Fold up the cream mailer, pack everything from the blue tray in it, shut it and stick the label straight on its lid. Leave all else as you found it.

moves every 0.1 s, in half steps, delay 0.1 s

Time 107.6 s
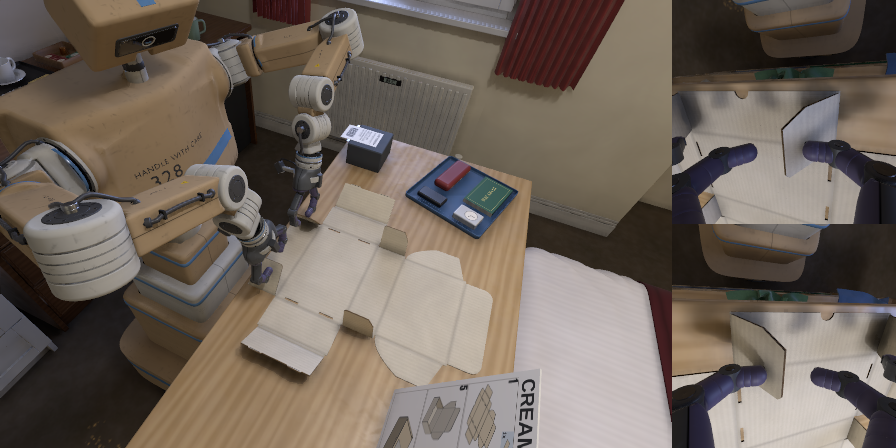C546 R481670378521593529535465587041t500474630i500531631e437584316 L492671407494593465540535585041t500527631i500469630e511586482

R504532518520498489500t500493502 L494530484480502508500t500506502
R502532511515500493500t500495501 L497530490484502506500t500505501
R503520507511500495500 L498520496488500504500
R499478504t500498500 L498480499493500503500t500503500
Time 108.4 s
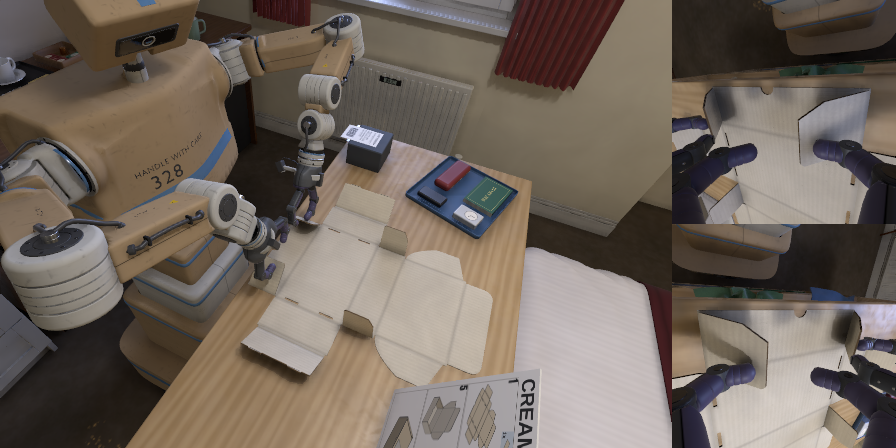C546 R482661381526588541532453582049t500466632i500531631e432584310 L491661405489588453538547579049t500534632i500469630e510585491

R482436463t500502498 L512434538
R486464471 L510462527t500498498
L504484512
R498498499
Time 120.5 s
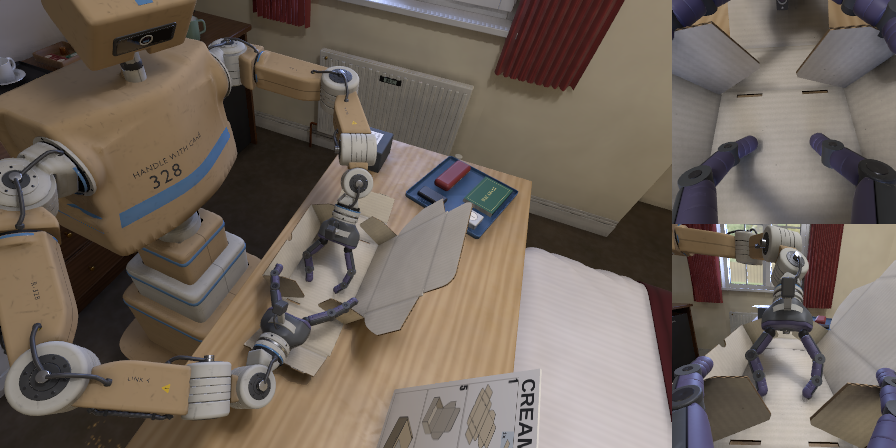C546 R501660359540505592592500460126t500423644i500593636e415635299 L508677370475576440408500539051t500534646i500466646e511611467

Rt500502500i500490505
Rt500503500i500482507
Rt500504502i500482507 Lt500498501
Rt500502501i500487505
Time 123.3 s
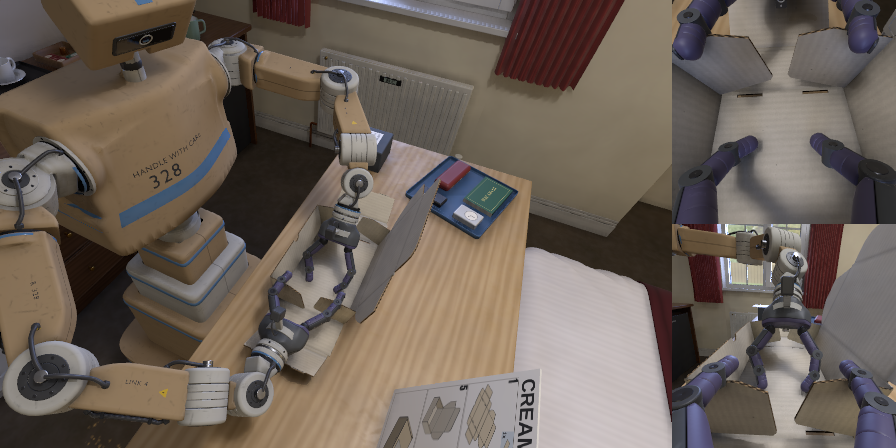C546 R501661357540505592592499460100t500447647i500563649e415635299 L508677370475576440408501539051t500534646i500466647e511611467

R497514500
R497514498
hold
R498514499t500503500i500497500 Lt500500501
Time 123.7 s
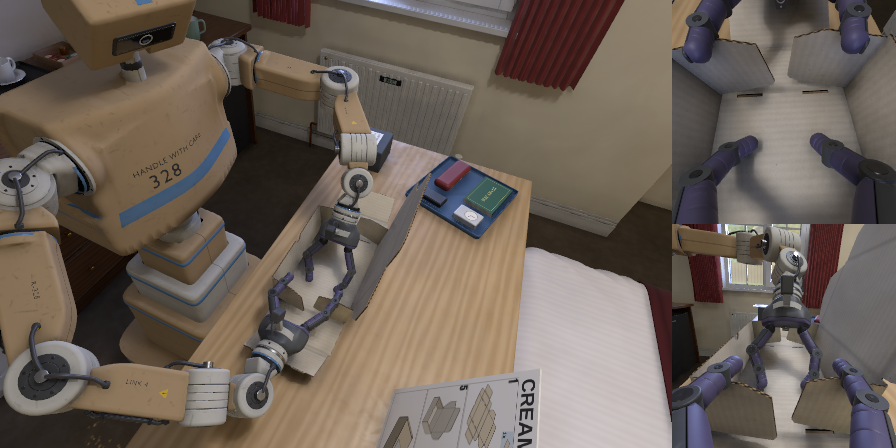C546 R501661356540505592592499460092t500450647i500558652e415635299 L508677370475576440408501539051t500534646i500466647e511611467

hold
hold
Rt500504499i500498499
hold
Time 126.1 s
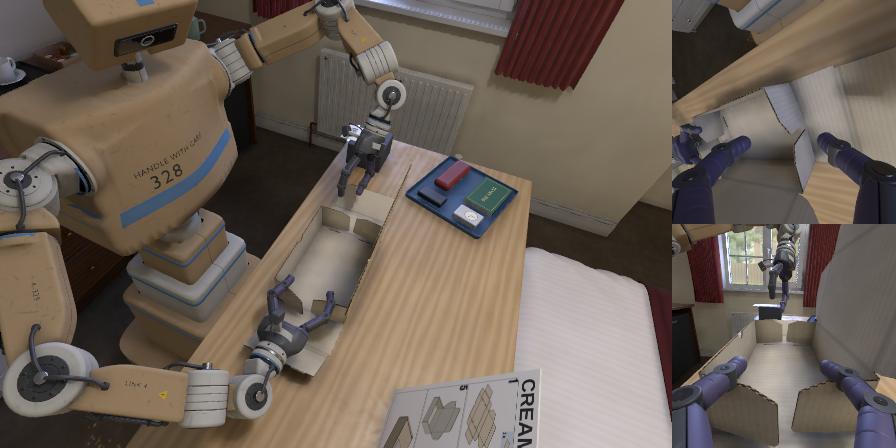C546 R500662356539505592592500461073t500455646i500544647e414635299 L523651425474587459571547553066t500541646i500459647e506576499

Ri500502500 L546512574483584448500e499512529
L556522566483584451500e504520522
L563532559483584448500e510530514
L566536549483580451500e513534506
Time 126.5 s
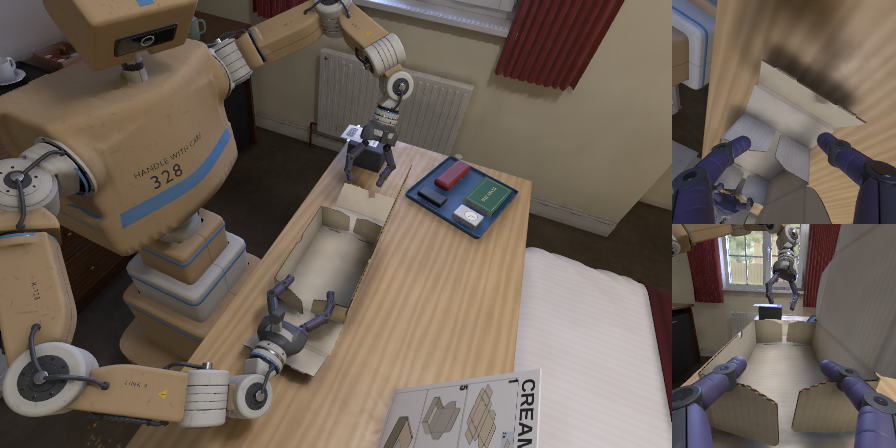C546 R500662356539505592592500461074t500454646i500544647e414635299 L534656439481590460598519496066t500541646i500459647e506580505

Ri500502500 L563538542485572455500e513536502
L541524524491544471500e510524497
L516510509498518486500e505512496
hold
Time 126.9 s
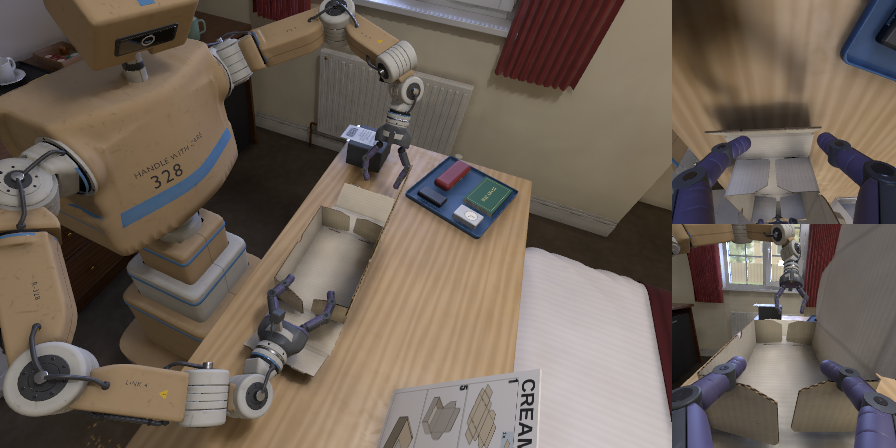C546 R500662356539505592592500461074t500454646i500544647e414635299 L544662445486590459593497462066t500541646i500459647e508585506

hold
L497496500500500500500
hold
L497508500
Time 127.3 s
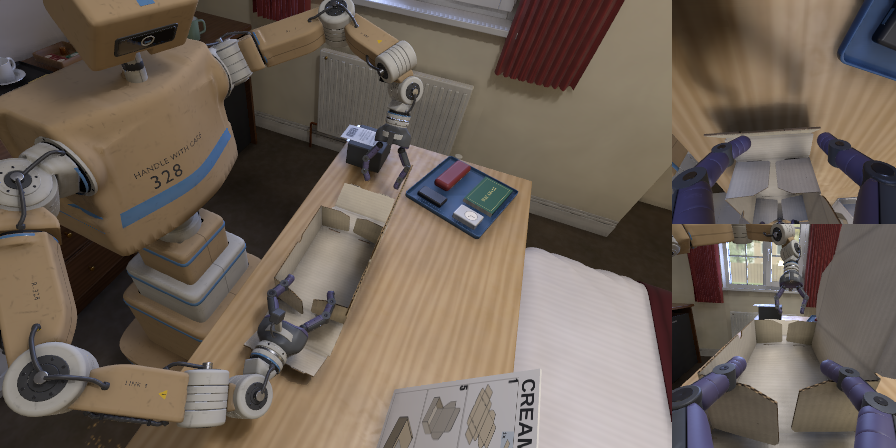C546 R500662356539505592592500461074t500454646i500544647e414635299 L544662445487590459593497462066t500541646i500459647e508585506

R493512503 L494528498500500503500
L493542500
L494548501500500503500
R495512504 L497540500500500503500
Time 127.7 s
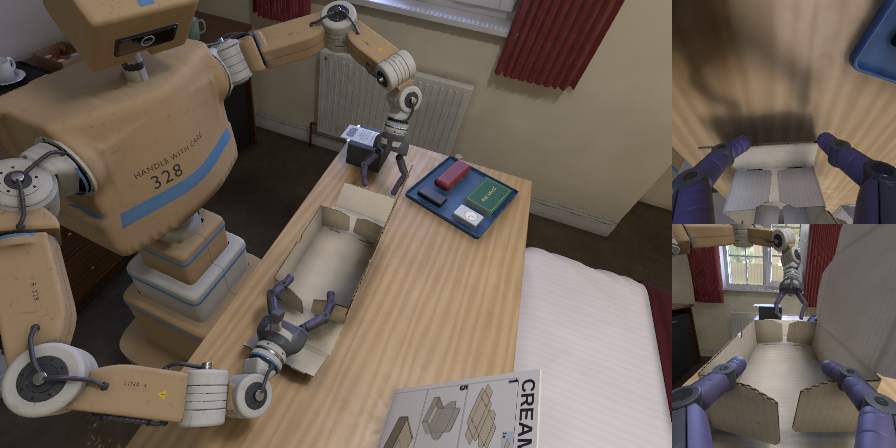C546 R500662357539505592592500460075t500454646i500545647e414635299 L543670445485590460593499462066t500541646i500459647e509589506

L497528500
L496518495497498500500
R494512501 L494510488495496504500
L489500480494490508500
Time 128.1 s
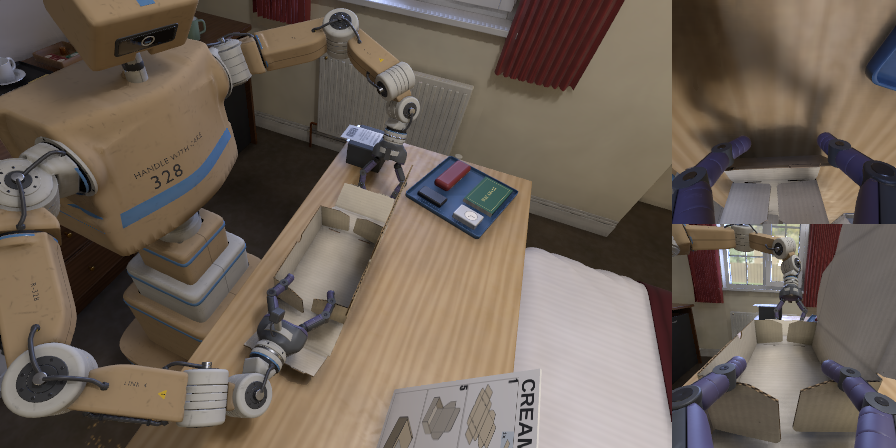C546 R500662357539505592592501460075t500454646i500546647e414635299 L542675444483589458593500463066t500541646i500459647e510593505

L485482470495482514500
L478466462498476520500
L477454459502474526500
L478454458505476528500
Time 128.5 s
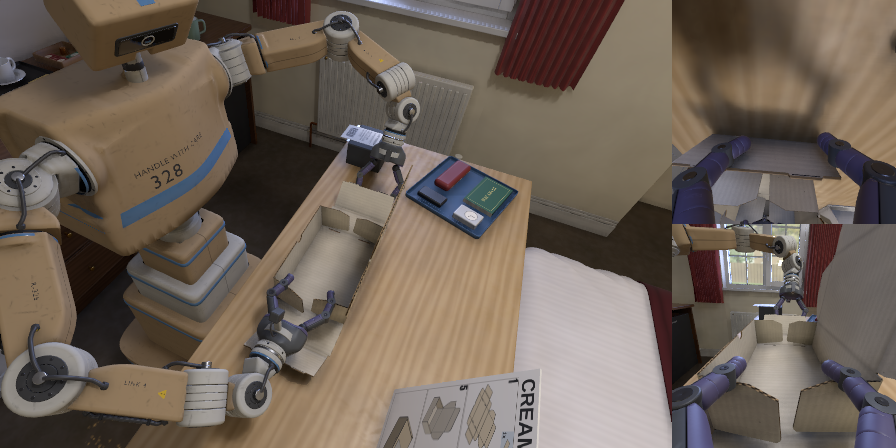C546 R500662357539505592592501460075t500454646i500546647e414635299 L539669437478586454597512478066t500541646i500459647e511592503

L476460454505476531500
L474466450507476532500
L475472453507476532500
L475478453505476531500
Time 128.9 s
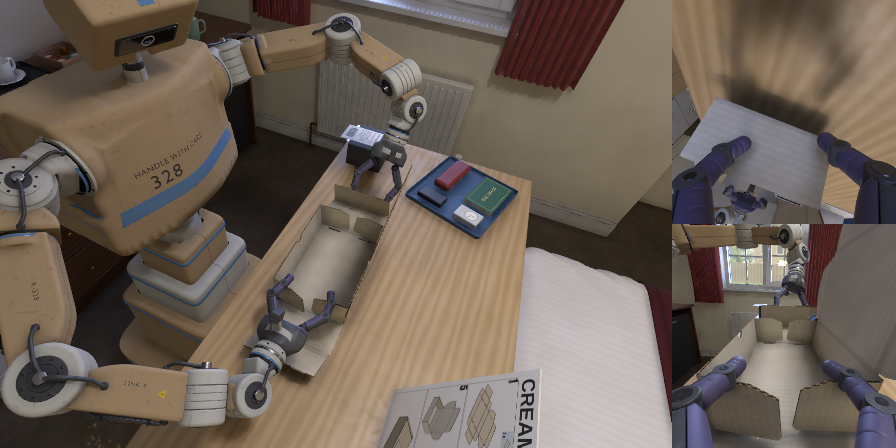C546 R500662357539505592592501461075t500454646i500546647e414635299 L534662427468582453594534495065t500541646i500459647e512591494

L469482446503474527500
L462488443506474516500
L459496444506476499500
L464504447509478484500i500499500
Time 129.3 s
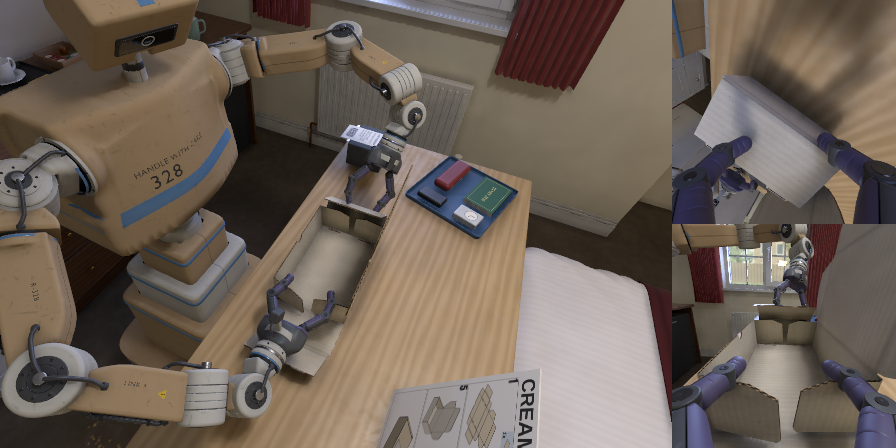C546 R500662357539505592592501461075t500454646i500546647e414635299 L527659416467580451589544513065t500541646i500460647e513594491

L473506459511482471500
L479508471511484466500i500499500e496484495
L482508480511482466500e495480489
L486508488513484468500e498486482
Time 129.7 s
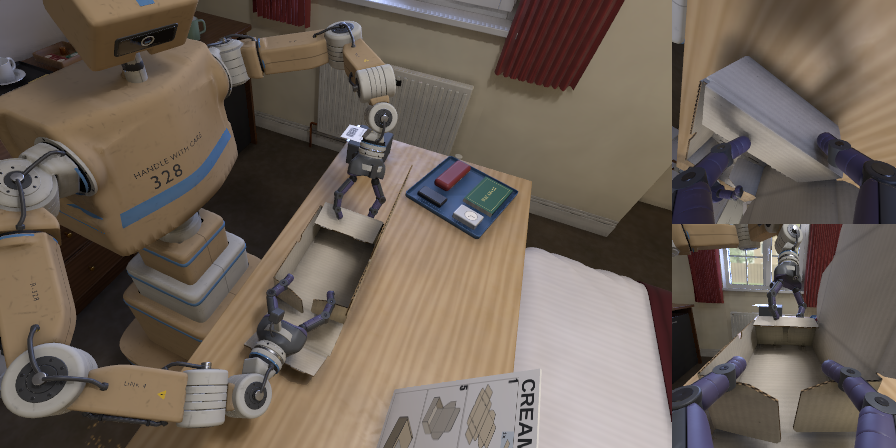C546 R500662357539505592592501461075t500454646i500546647e414635299 L524661409491589455593523528066t500541646i500458646e512592492

L490510493514492466500e498486472
L493510495513498465500
L497510498513504465500
L498510499518504471500i500502500
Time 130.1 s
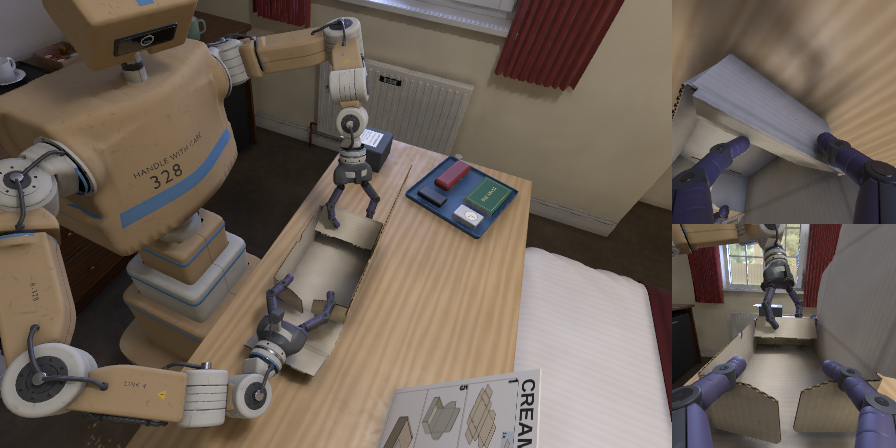C546 R500662357539505592592501461075t500454646i500546647e414635299 L523664407515592463595497531067t500541646i500458646e512589486

L499516502529500486500
L500522503536494501500e482482411
L500526503535488510500e473478407
L500522503527488510500i500502501e472482419
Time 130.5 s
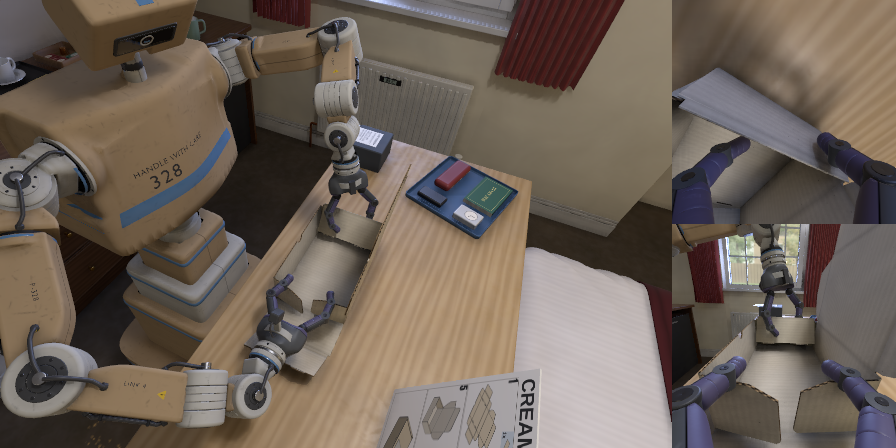C546 R500662356539505592592501461075t500454646i500546647e414635299 L523668408518597481594488532066t500541646i500459646e510586475

L500510503515494506500
hold
hold
hold
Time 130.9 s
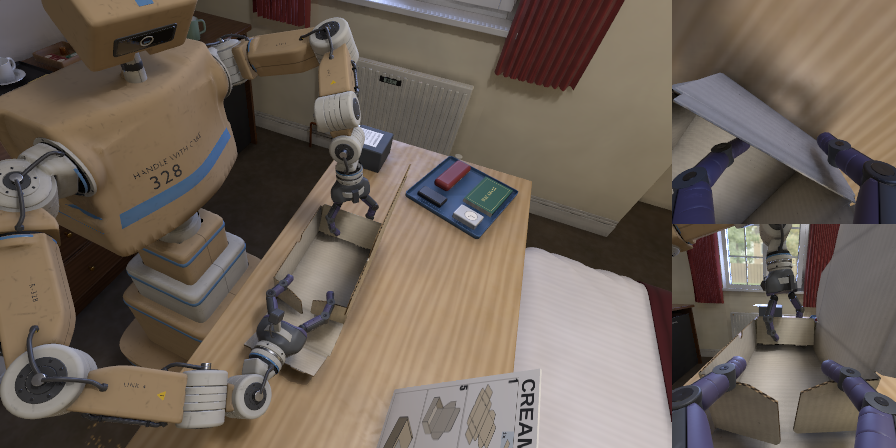C546 R500662356539505592592501460075t500454646i500545647e414635299 L524670408515599492593489534066t500541646i500458647e506583465

Li500503500
L497500505502494501500t500495500i500501500
L493502507507480505500i500500499
L493504510507470507500t500495500e488496475
L497504508501464506500t500495500i500499500e492494484
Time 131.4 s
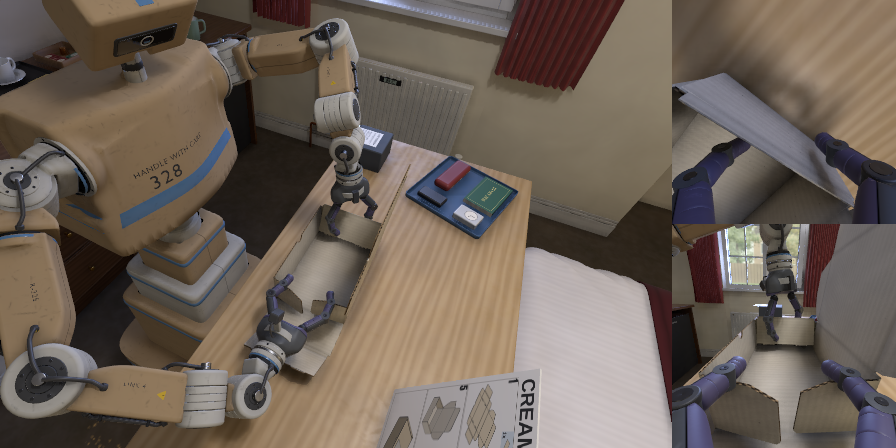C546 R500662356539505592592501460075t500454646i500545647e414635299 L523671409513599495590490542062t500537646i500459647e505583462

L501502506498462503500t500495500e499504494
L502502504495462504500t500495500
L502502504494464505500t500494500
L501500506492470504500t500494500i500501500
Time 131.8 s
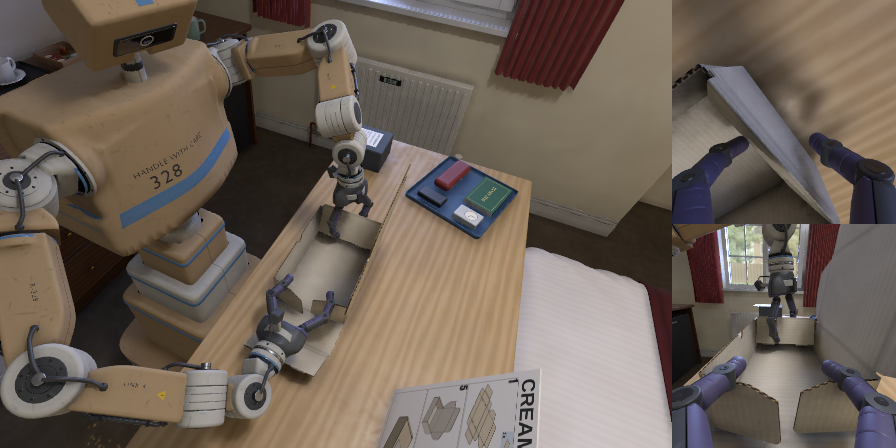C546 R500662356539505592592501461075t500454646i500545647e414635299 L523671410511599497576494565058t500532646i500457647e506585462

L500498503492476504500t500494500i500501500
L500498503494478505500t500494500i500501500e501496508
L500498503495484504500t500494500i500501500
L499498504497492500500t500494500i500501500
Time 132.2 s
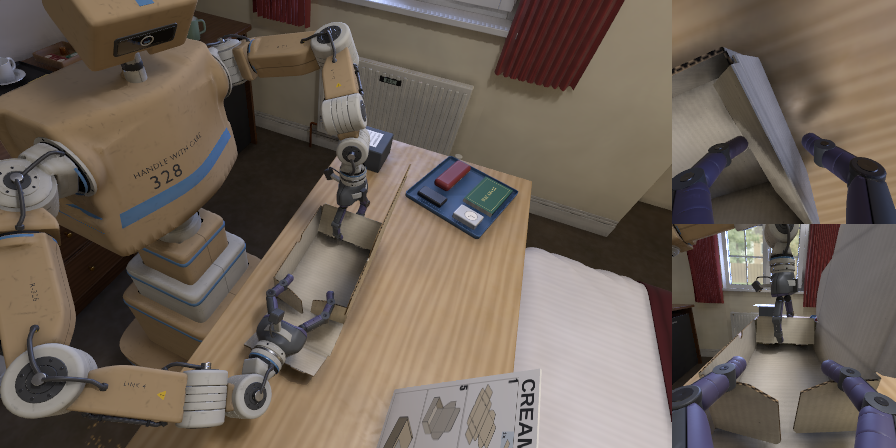C546 R500662356539505592592501461075t500454646i500545647e414635299 L523671410508599494564500577052t500525646i500456647e506585464

Lt500494500i500501500
Lt500494500i500501500
Lt500494500i500501500
Lt500494500
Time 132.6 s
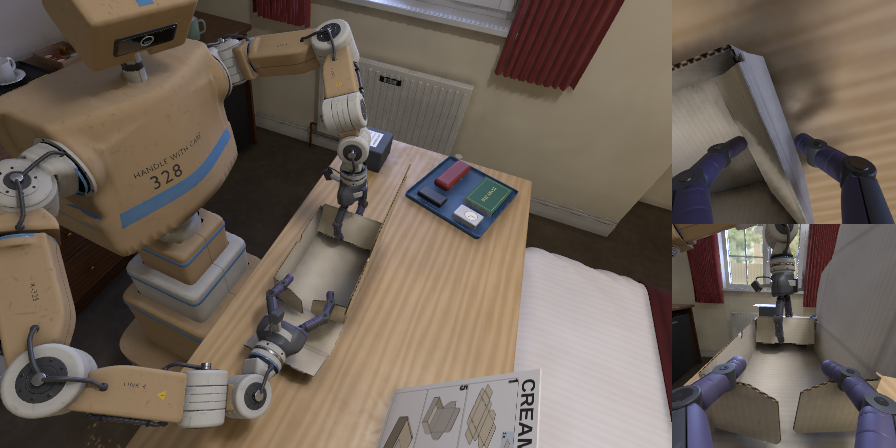C546 R500662356539505592592501461075t500454646i500545647e414635299 L523671410508599493562501579045t500517646i500455647e507584465

Lt500494500i500501500
L500498503t500499499
L500498503t500492496i500514499
Lt500484491i500529495
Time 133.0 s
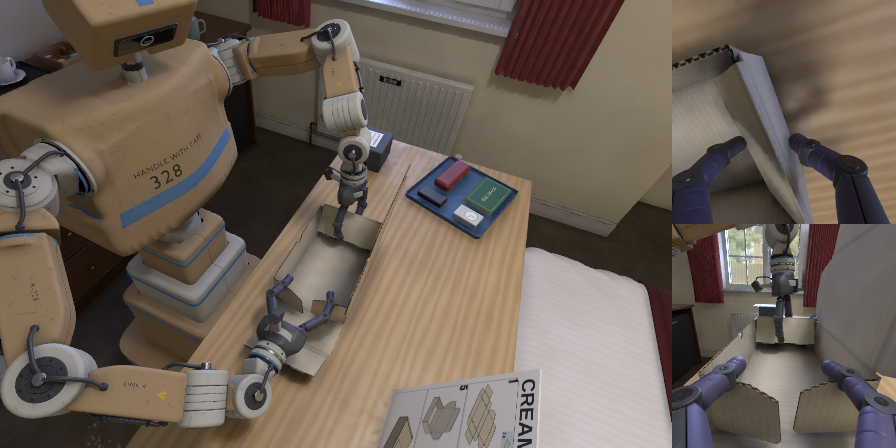C546 R500662356539505592592501461075t500454646i500545647e414635299 L523671410508599493562501579040t500512646i500455646e507584465

Lt500478488i500540490
Lt500480489i500530492
L497498500t500477489i500528492
Lt500477489i500527492
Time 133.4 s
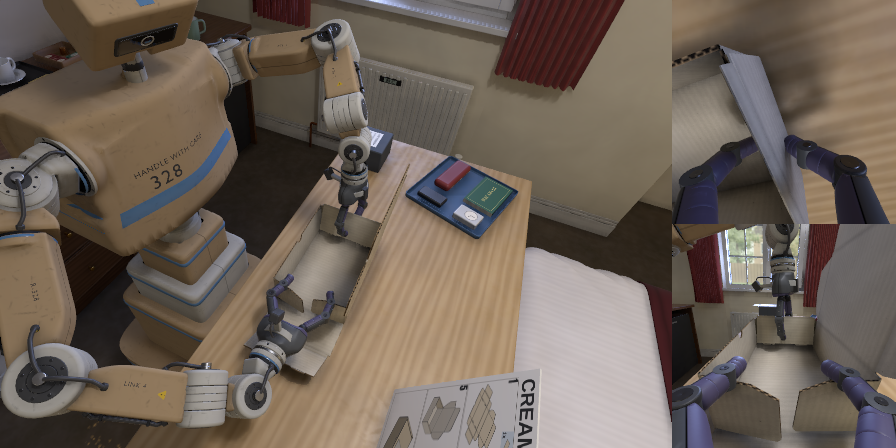C546 R500662357539505592592501461074t500454646i500545647e414635299 L524671410508599493561500579021t500507643i500469645e507585465

hold
Lt500479489i500528491
hold
hold
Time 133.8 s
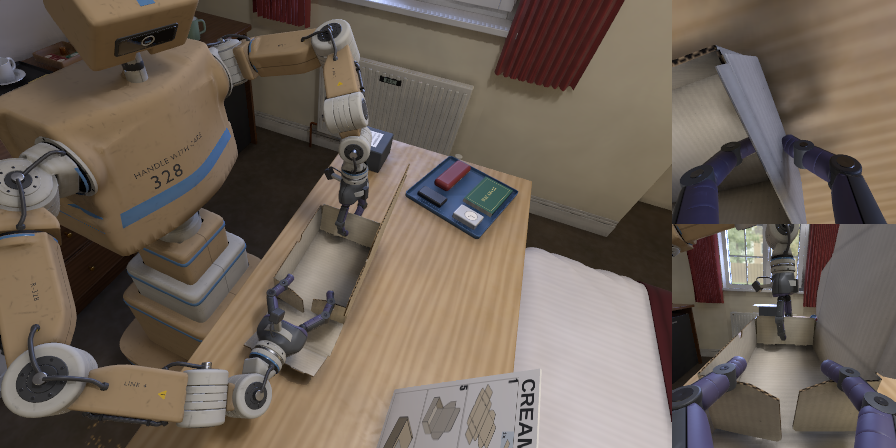C546 R500662357539505592592501461074t500454646i500545647e414635299 L524672411508599493561500579019t500505644i500469646e507584465

hold
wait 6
L493502495499498502500
L493506495
L493510495500498500500
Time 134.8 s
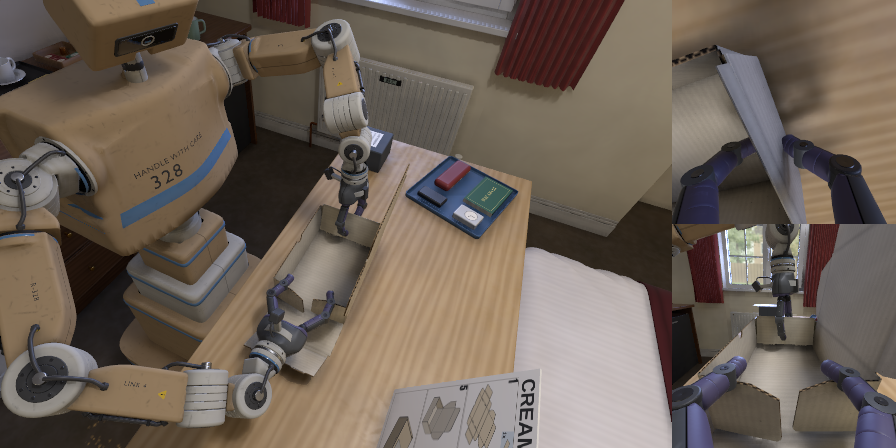C546 R500662357539505592592501461074t500454646i500545647e414635299 L524672411508599494560500580018t500505644i500470646e507585465

L495512497t500481490
L495514497
L495516497
Lt500481490i500527491
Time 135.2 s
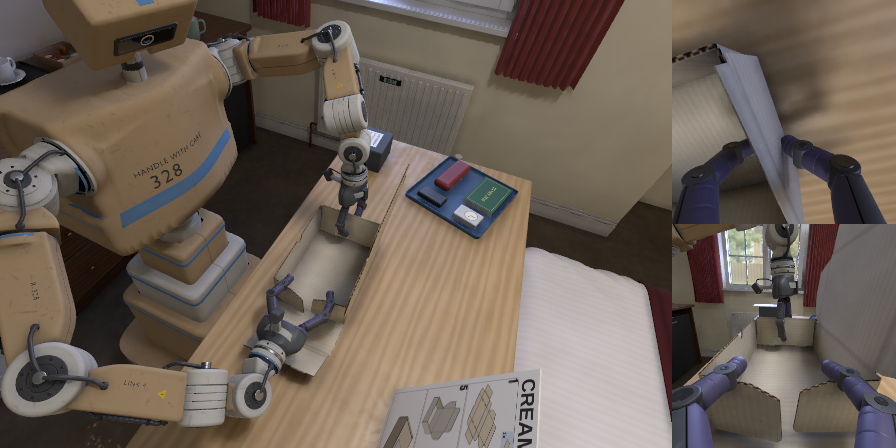C546 R500662357539505592592501461074t500455646i500545647e414635299 L524673411509599494560500580015t500503643i500472645e507586465

L495512494
hold
hold
L495510494505502496500
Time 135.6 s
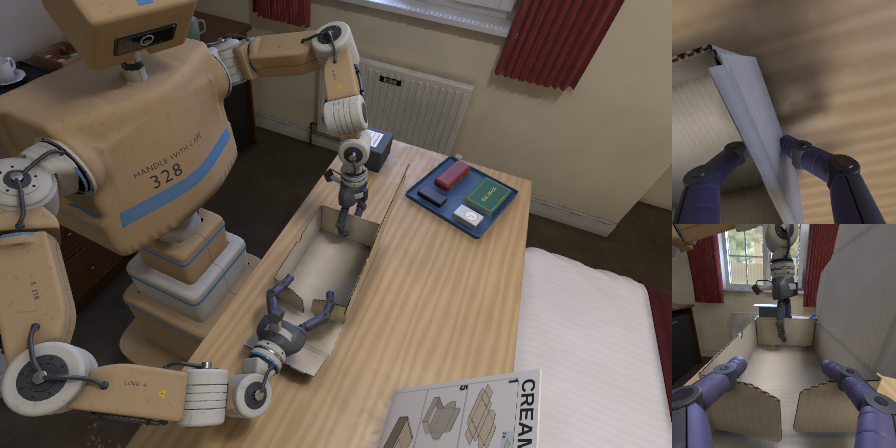C546 R500662357539505592592501461074t500455646i500545647e414635299 L524673411508599494560500580013t500503643i500473645e507586465

L495510497511502491500
L495510497515500489500
L495510497515500489500e479498453
L495510497513500492500e479494461
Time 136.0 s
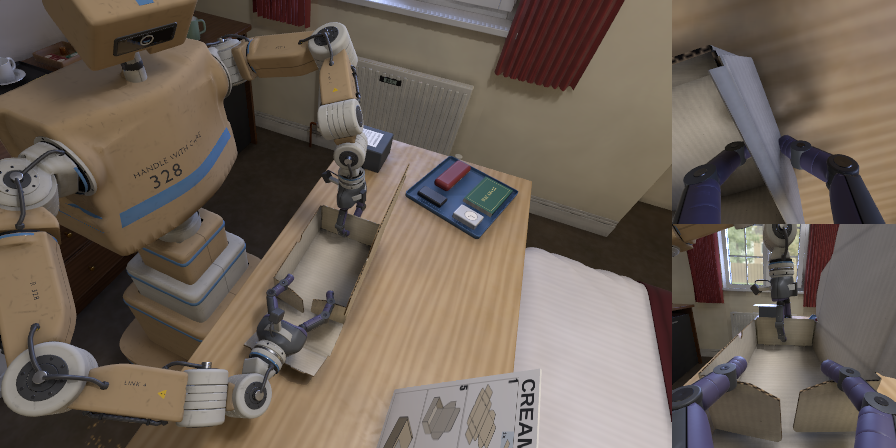C546 R500662357539505592592501461074t500455646i500545647e414635299 L524674412514599501560490580010t500501643i500475644e504585459

L494508498510500493500e481496467
Le489502477
hold
hold
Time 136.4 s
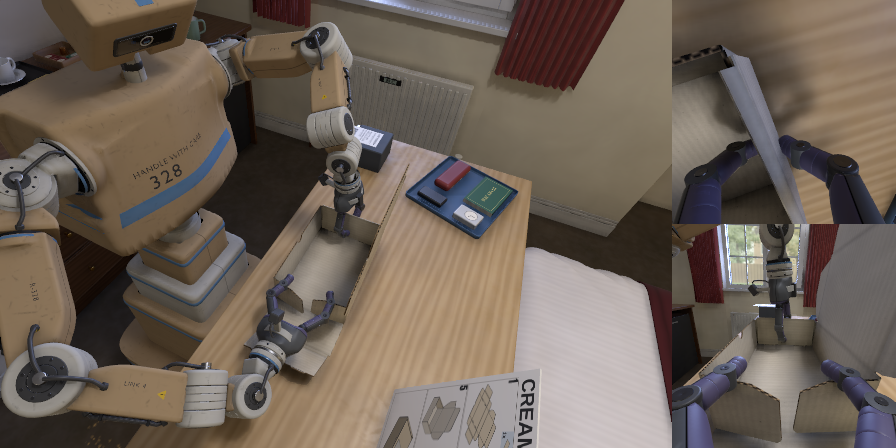C546 R500662356539505592592501461074t500455646i500545647e414635299 L524674412518598507559484579009t500502643i500476644e502583455

Lt500483490i500521493
hold
L497510500505502496500
L497512500509502494500
L497512500511500491500
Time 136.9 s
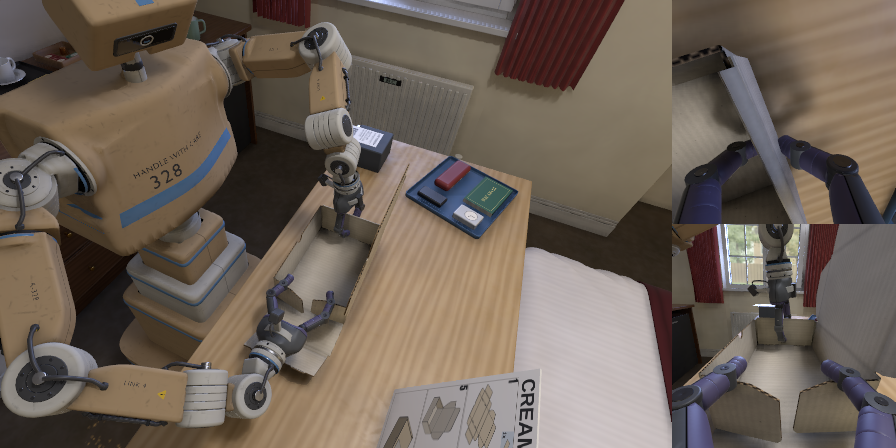C546 R500662357539505592592501461074t500455646i500545647e414635299 L524674412520598509559480578007t500500643i500477643e501583453

L497510500511500491500
hold
L499510502
hold
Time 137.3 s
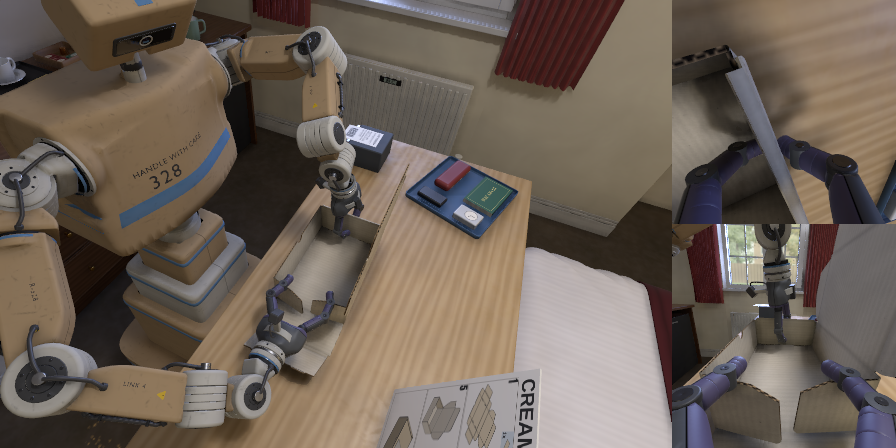C546 R500662356539505592592501461074t500455646i500545647e414635299 L524674412524596514558475578006t500500642i500478643e499584450

Li500518495
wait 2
L499512502506500495500
L497516500511500491500e478510462
L497518500515502489500e469510454
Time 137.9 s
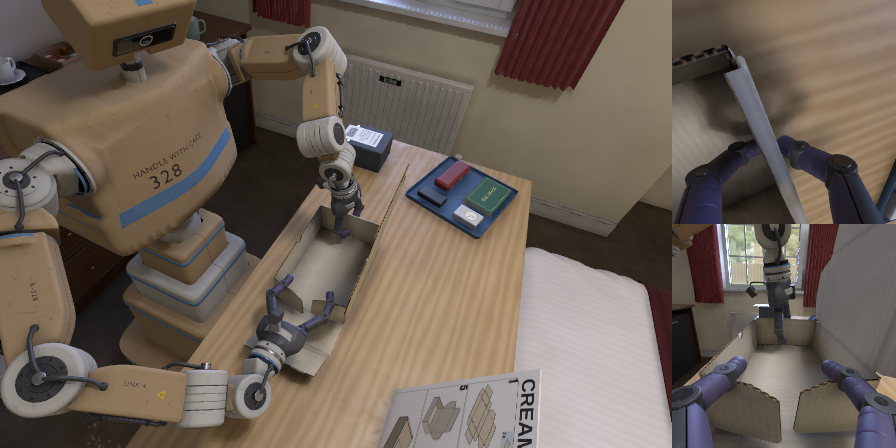C546 R500662356539505592592501461074t500455646i500545647e414635299 L524674412526595516557472577005t500500642i500478643e497584447

L497516500514502490500t500485491i500519494e470510456
L498516503509502494500
L498516503
hold
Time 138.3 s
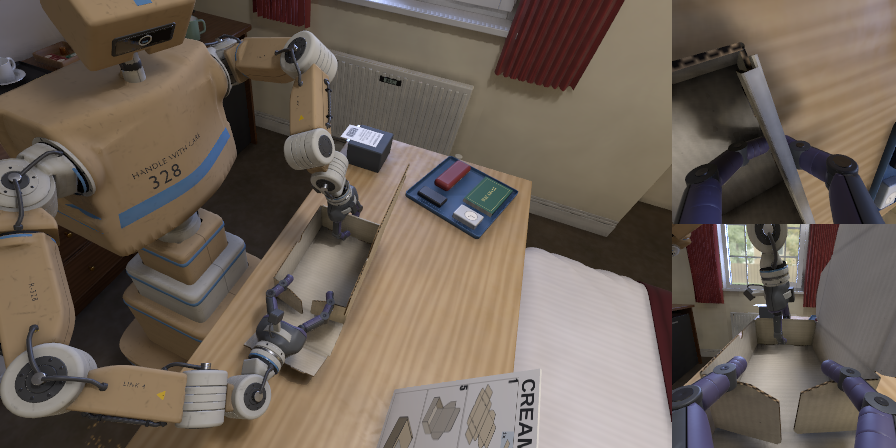C546 R500662356539505592592501461074t500455646i500545647e414635299 L524675412531593522556464575006t500501643i500478642e494583443

hold
hold
L498504503500500503500t500492496i500509498
L497494500495500507500t500499500i500500501
